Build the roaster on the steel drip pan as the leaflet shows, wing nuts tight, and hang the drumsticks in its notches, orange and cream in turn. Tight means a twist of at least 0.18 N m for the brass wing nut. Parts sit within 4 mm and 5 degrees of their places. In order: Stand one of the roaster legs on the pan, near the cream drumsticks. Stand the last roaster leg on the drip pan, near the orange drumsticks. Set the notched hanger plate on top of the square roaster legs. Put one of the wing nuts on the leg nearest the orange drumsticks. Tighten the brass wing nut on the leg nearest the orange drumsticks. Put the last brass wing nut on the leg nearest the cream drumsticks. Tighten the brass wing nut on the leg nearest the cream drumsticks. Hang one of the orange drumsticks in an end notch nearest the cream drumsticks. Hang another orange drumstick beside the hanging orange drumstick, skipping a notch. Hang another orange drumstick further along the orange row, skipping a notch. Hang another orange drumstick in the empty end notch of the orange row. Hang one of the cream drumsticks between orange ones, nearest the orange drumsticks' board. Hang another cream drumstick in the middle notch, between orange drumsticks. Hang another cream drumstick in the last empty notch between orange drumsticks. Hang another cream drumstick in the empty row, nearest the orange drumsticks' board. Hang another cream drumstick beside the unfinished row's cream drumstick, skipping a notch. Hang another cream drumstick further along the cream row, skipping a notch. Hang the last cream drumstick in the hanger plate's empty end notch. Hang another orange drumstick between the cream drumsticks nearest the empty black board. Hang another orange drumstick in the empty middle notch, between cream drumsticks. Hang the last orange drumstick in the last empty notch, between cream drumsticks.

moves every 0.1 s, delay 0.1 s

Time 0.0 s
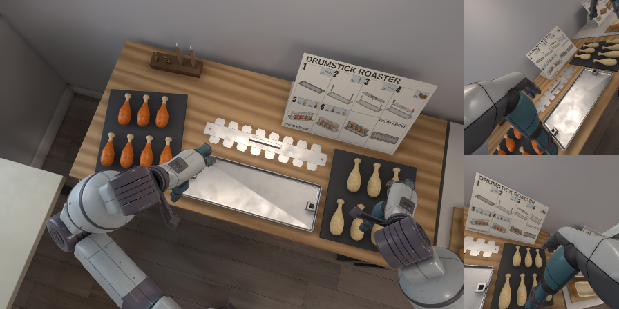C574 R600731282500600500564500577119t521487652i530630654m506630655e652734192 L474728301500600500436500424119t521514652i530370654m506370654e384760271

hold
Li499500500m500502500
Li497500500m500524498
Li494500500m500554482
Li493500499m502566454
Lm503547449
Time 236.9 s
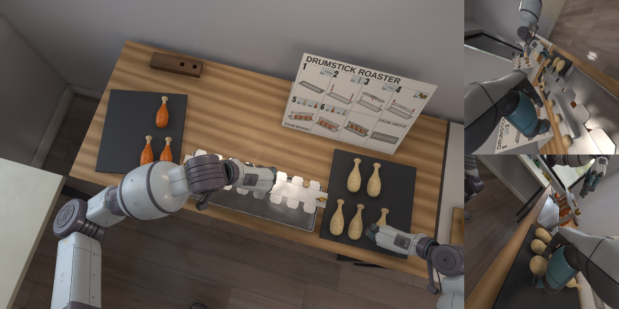C574 R622787268510596527407500536021t522529653i523586655m508554585e643725137 L522746311517586548404503528019t522470653i523415655m509445588e394753274

R483467514516497495500m501500496 L545472510495500501500t500501500
R480473516518496495500 L548473511495500501500i500499500
R480476518519496495500 L548473510496500501500t500501500m500500502
R477482519519496496500m500501498e500497494 L547470509496500501500t500502500i500498499
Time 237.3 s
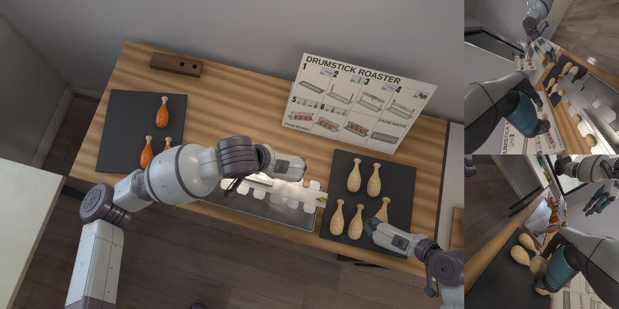C574 R615771274516587547405500532021t522529653i523586655m509554581e644719133 L541734315515590542404503528021t521470653i522414655m509445591e416744284

R476485521520496496500e498505498 L545467509496500501500t500501500i500499499
R475487523520496496500e496514501 L545468509496500501500t500503500i500498500m499501501
R473489524519496496500 L545474508496500501500
R473490524519496496500 L539489511497500500500i499498500
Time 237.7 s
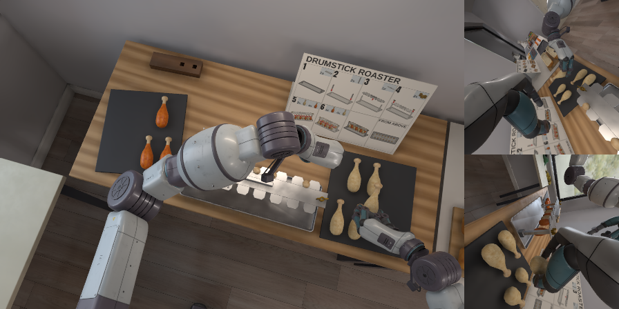C574 R605764284518569570403498526021t522529653i523586655m509555579e643722133 L561720319513593535404503527023t521472653i522412654m509445593e439730289

R472493524520496496500 L530504514498500500500
R471493524520497496500 L517514513
R469491524520497496500 L506515508
R469491524519496496500 L500511504
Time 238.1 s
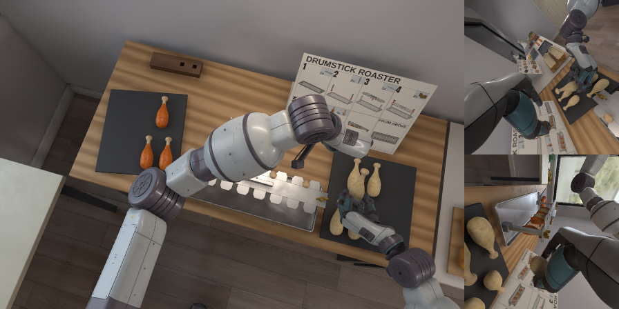C574 R593759295517546587402498520021t522529653i523586655m509555579e639734136 L575720323512594531404503528025t521474653i522410654m508446593e452724289

R470491525519496496500
R472491527520496496500
R475491528519497497500
R479485526516497497500
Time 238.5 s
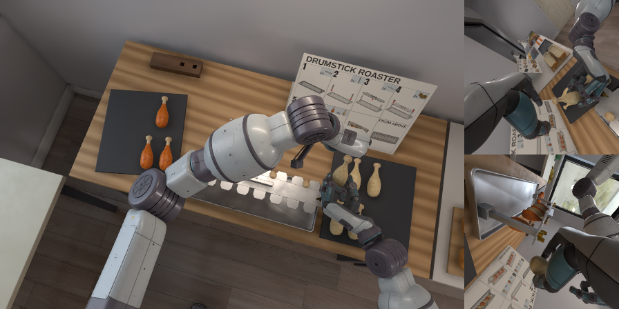C574 R580754307513519597401499514021t522529653i523586655m509555579e631751144 L575722324512594532404503527025t521474653i522410654m508446593e452726288

R485479522512498497500e483524523
R492477514507499499500e494507517
R497481507e503496511
R501488502
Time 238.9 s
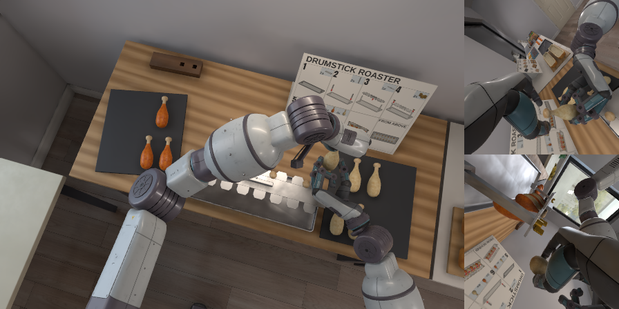C574 R573745317511501599401500511021t522529653i523586655m509555579e624762154 L575723324512594532404503527025t521474653i522410654m508446593e452726288

hold
R500499500
hold
hold
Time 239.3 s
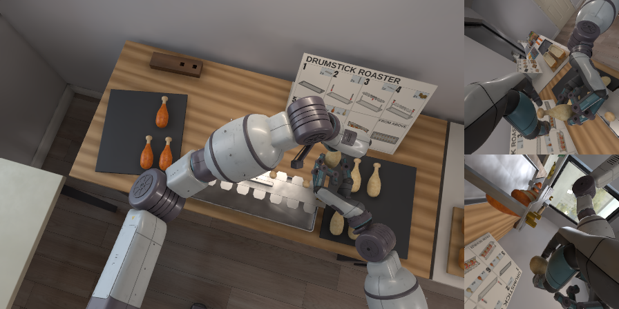C574 R574742317511501599401499511021t522529653i523586655m509555579e625760155 L575722324512594532404503527025t521474653i522410654m508446593e452727288

hold
hold
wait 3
L499498500t500498500i500501500
L498496500t500495500i500504500
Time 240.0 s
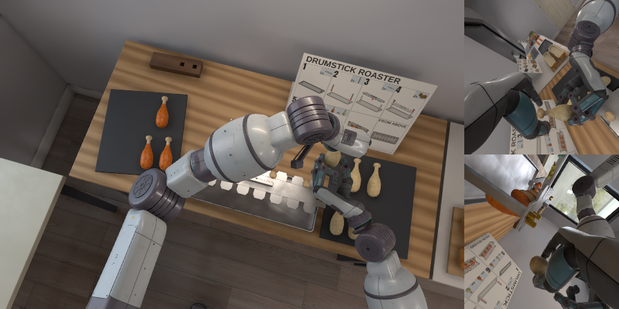C574 R573742317511501599401499511021t522529653i523586655m509555579e625760155 L575723324512594532404503527025t521474653i522410654m508446593e452727288

hold
L499499500t500496500i500504500
Lt500496500i501504500
Li501504500
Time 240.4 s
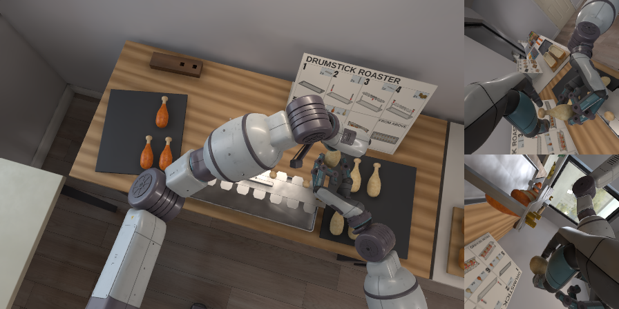C574 R573742317511501599401499511021t522529653i523586655m509555579e625760155 L574722324512594532404503527018t521469653i522414655m508446593e451726289

Lt500497500i501504500
Lt500497500i500504500
Lt500496500i500504500
Lt500496500i500504500
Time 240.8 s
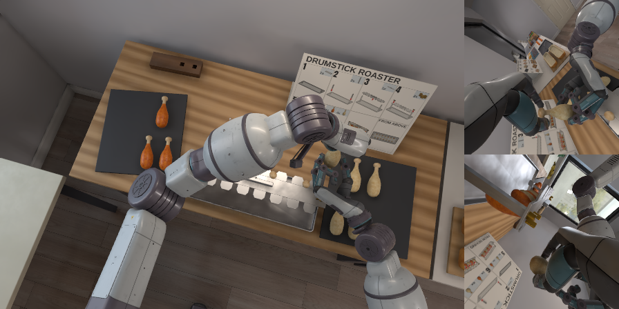C574 R573742317511501599401499511021t522529653i523586655m509555579e625760155 L574722324512594532404503527012t522465653i524418655m508446593e451726289

Lt500496500i500504500
Lt500499500i500501500
Rt501508498i501492498m500501500 Lt500495498i500505498m500500497
Rt500503500i500497500m500501500 Lt501490497i502510497m501501496
R500500499t500499500i500501500m500499500 Lt501489497i502511497
